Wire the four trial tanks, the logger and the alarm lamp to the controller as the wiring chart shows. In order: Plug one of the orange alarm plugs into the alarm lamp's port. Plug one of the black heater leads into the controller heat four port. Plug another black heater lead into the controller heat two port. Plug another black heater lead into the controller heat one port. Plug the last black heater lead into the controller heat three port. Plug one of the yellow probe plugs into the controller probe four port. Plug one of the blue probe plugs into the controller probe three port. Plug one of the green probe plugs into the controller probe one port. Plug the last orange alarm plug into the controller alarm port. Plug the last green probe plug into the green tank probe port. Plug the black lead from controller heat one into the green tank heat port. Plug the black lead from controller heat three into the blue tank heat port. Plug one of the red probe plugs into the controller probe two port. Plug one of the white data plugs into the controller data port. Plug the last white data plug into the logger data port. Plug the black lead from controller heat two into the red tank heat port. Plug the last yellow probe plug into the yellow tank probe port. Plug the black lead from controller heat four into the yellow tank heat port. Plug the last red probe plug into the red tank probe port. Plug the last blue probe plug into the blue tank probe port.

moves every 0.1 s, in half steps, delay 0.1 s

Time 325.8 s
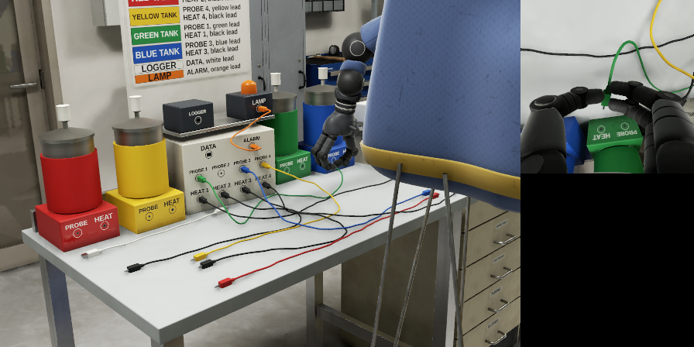C517 R550626686481598510418490444005t500484658i515512660m485512660e657484657

R458508507500478502500
R446514523500484502500e440506515
R439518535500488502500
R439516539500488502500
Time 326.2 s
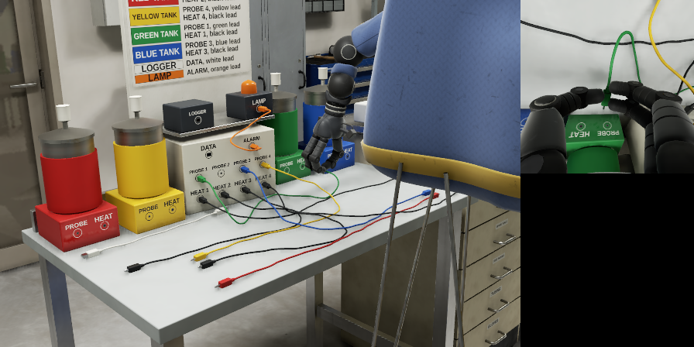C517 R541629687478597507428489431005t500484658i515512660m485512660e649485660

R453514533
R465506527502496502500e454508507
R478506516
R484504510
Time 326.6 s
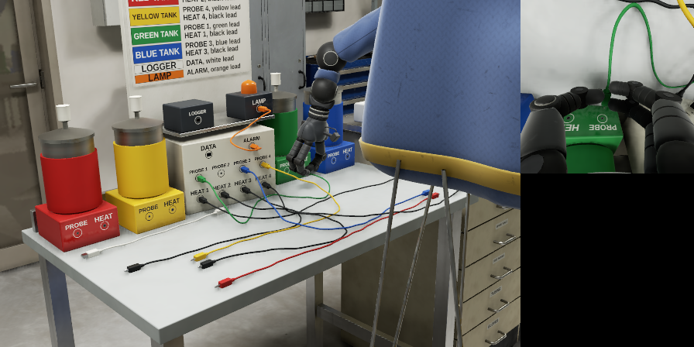C517 R530633695477597505433488427005t500484658i515512659m485512660e636487662

R490502506
R492498504
hold
hold
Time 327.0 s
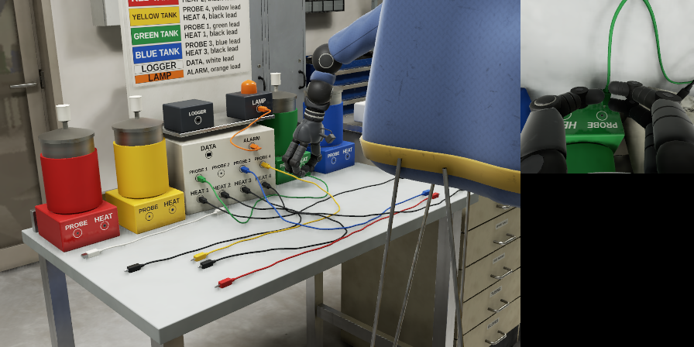C517 R527634697477597505433488427005t500484658i515511659m485512660e633487663

hold
R498494500
R496494502
R494496504500502500500
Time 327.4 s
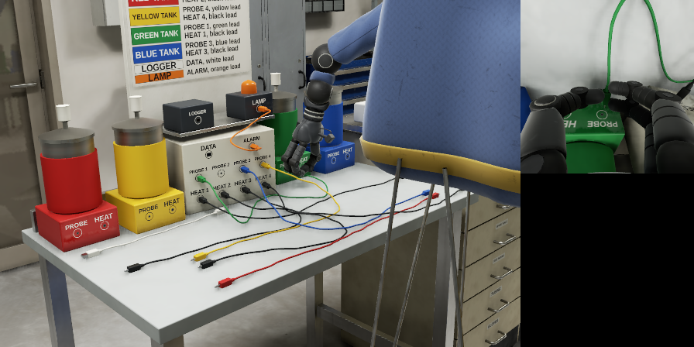C517 R527634698477597505433488427005t500484658i515511659m485512660e632487663

R494496504500504500500
R494494504
R494494504500504500500
R494496506
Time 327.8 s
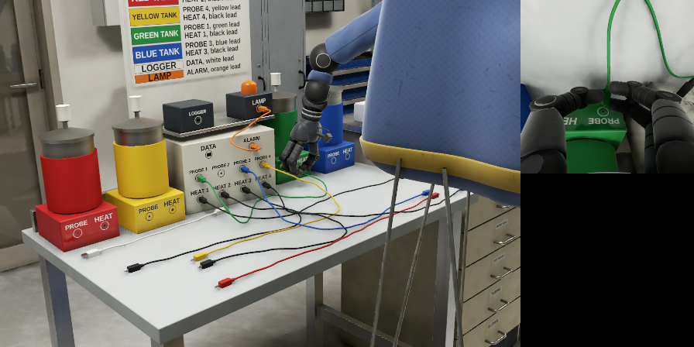C517 R526634700477597506432488428005t500484658i515511659m485512660e631488663

R494496506
R494496504
R494496502
R496496502
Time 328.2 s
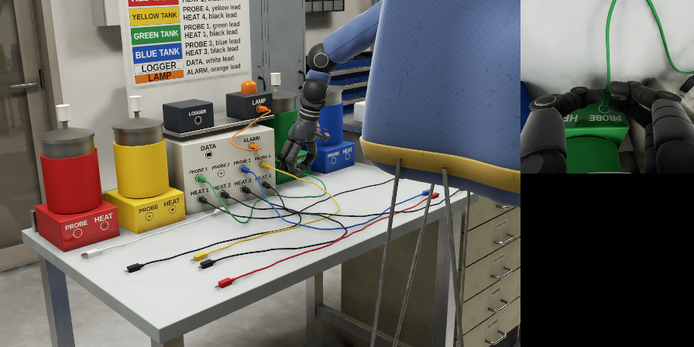C517 R524634701477597506431488429005t500484658i515511659m485512660e630488663

R496496502
R496496500
hold
R498496500
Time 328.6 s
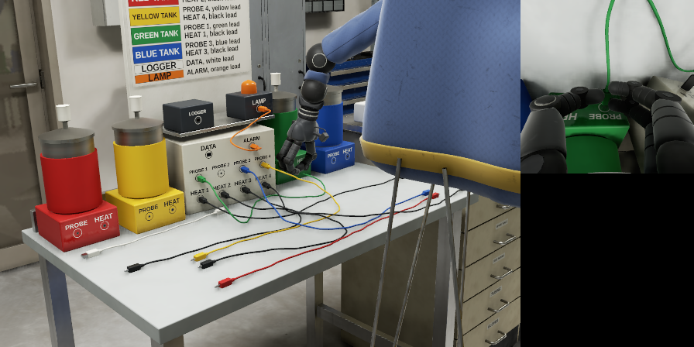C517 R524634702477597506431488429005t500484658i515511659m485512660e628488663

R498496500
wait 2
Rt500509495i500494497m500492496
Rt500513492i500491495m500488494
Rt500514492i500490495
R498496500m500487493
hold
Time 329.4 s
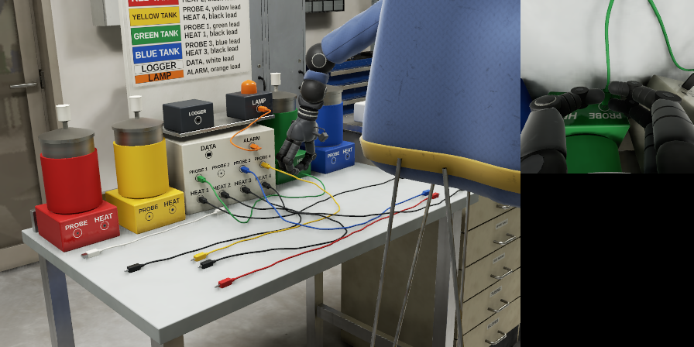C517 R523634702477597506431488429004t500484659i515511659m485512661e628488663

R498496500t500515491i500489494
R496494502
hold
R496496502
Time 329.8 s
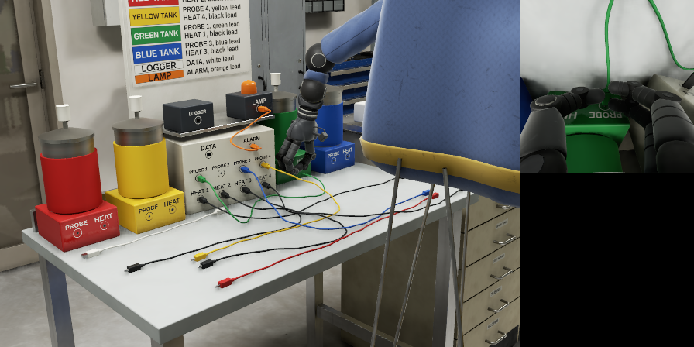C517 R523634703477597506431488429004t500485659i515511660m485513661e628488663

R496496502
R494494504
hold
R494494504
